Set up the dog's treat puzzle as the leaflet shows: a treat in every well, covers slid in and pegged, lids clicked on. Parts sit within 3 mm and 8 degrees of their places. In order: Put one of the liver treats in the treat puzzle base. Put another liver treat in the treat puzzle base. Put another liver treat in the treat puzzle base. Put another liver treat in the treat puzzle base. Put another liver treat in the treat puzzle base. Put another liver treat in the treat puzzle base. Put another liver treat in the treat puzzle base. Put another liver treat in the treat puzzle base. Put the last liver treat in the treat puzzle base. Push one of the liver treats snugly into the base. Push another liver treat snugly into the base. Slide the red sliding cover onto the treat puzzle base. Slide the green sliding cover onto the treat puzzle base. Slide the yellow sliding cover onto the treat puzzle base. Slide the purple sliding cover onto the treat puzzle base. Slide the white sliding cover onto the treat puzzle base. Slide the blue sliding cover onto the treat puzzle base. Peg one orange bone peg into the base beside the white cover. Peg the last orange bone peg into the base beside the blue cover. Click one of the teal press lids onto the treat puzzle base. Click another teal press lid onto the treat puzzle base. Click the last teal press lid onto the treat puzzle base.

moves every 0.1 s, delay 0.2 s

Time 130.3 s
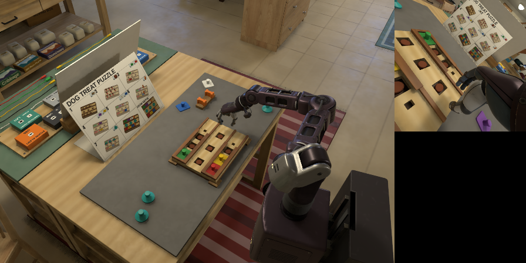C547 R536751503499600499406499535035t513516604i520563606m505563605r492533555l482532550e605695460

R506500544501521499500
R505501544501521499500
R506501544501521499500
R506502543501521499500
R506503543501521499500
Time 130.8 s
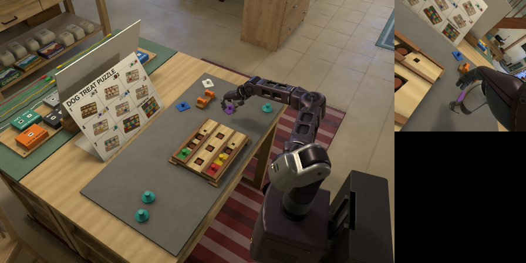C547 R541751524500600499424501566035t513516604i520563606m505563605r492533555l482533550e598695464

R505509538501520499500
R504515533501518499500
R501520522501514499500
R499520512501510500500
R498513505
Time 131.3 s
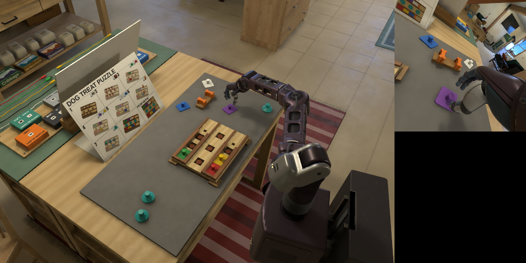C547 R544755542500600499450501586034t513516604i520563606m505563605r492533555l482533550e586698469

R499506502
hold
hold
R498506501
R499510501
R499514501
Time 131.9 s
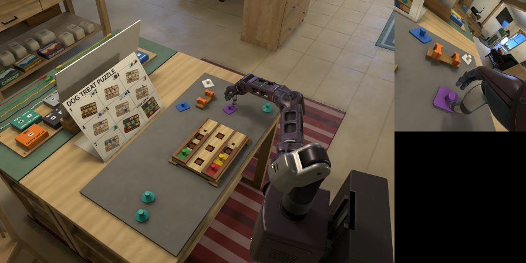C547 R544759544500600500455500589034t513516604i520563606m505563605r492533555l482533550e582700470

R500514501500501499500t500505500i500494500m500496500
R499511501
R498507501t500505500i500494500m500496500
R498504501t500504500i500494500m500496500
Rt500504500i500494500m500496500
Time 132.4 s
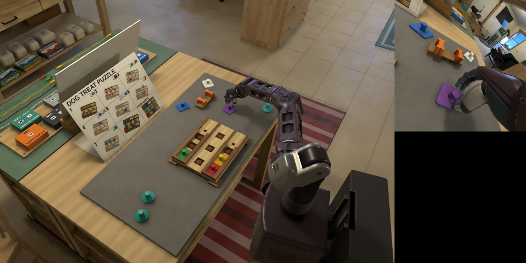C547 R544764544500600500456501590027t513519604i520558606m505560605r492533555l482533550e580701470

Rt500504500i500494500m500496500
Rt500504500i500494500m500496500
Rt500504500i499498499m500496500
R498499500500499500500t500499500i499499499m500496500
R498490499500498500500m500496500
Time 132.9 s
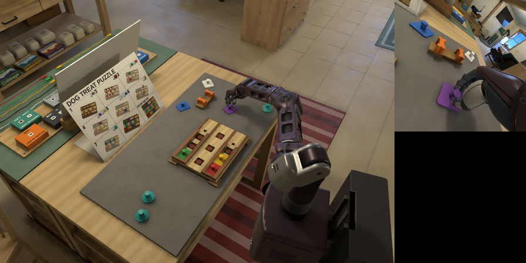C547 R544765544500600500456500590016t513524605i521551606m505554605r492533555l482533550e580701470

R495480497500496500500t500506498i500496499m500499499
R489471488500494500500t501515496i499493498m500497498r500501498l500501499
R482468477500492500500t502521493i498490497m500494497r500500497l501500498
R473475466500490500500t502515496i498492498m500495498l501500498
R466486458500490500500t502515495i498490497m499493497r500500498l501500498
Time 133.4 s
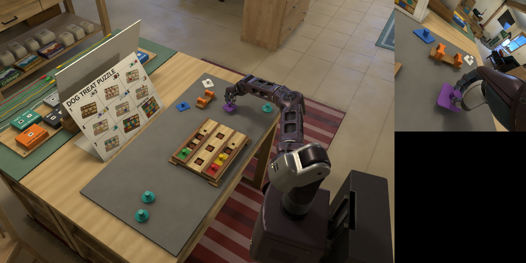C547 R542757541500600500451500587012t512526604i520550605m505550604r492534554l482533549e586698469

R462496455500490500500t503517494i498488495m499492496r500500498l500500498e529494490
R460500454499489500500t503519493i498487495r500500498l500500498
R461503454499489500500i498488495r500500498l500500498
R465505457499490499500r500500498
R473509467500492500500r500500498l500501498
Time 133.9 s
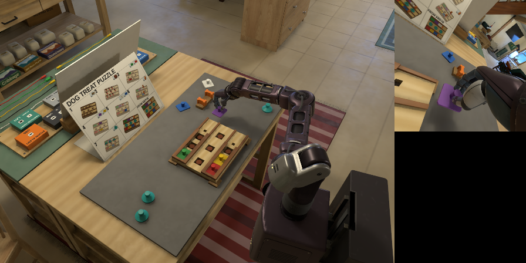C547 R528751522500600501438500578010t512527604i520550605m505550604r492534551l482533546e590697468

R482511478499495500500
R491511489499497500500
R496507496t503513496i498491497m500496499r500501499l500501499
hold
hold
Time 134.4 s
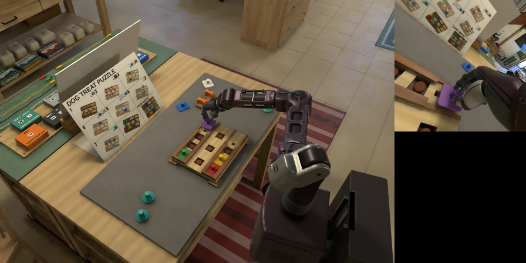C547 R517754508501600500429500571010t512527604i521550605m505549604r492533549l482534544e588698469

Ri497491497m500495498r499501499
hold
hold
R499499501
R499498501499501500500
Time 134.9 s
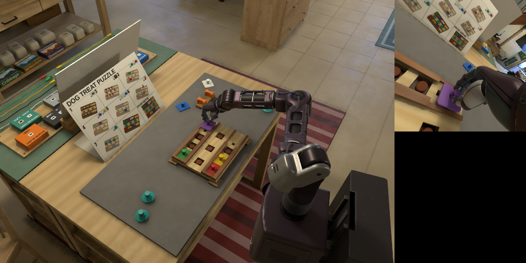C547 R517755508501600500429501570011t513527604i520550606m505550604r491535547l482535543e587698469

R498498501495503497500
R497501501492504494500
R496504501493503495500
R497507501
R497506501
